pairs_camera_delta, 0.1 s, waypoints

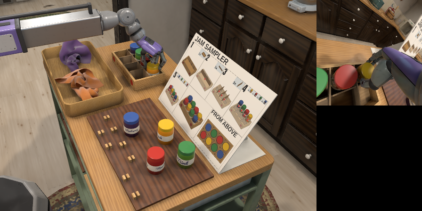R -20 -172 1305, -2 78 63, 96 18 -19, 50, tips 16 13 122, 24 77 123, 6 77 123, -8 29 65, -17 31 56. Base. Camera 769, 2 -78 -63

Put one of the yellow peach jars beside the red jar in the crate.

position x=+0 y=+0 z=+0 rotation rx=+0.1 ry=+0.1 rz=-0.1 grip=+13 thumb thumb_x=-1 thumb_y=-7 thumb_z=+0 index index_x=+0 index_y=+9 index_z=+0 middle middle_x=+0 middle_y=+9 middle_z=+0 ring ring_x=+0 ring_y=+0 ring_z=+3 little little_x=-1 little_y=+0 little_z=+5 | base forward=+0 left=+0 turn_left=+0.0
